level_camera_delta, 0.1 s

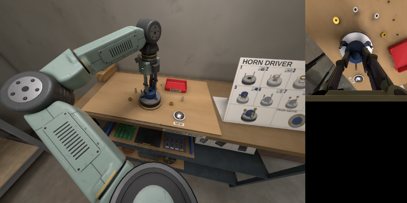R -14 323 431, 0 100 0, 67 0 75, 34. Base. Camera 437, 0 70 71, 100 0 0

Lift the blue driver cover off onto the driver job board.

R500500500500500500478 B500500500
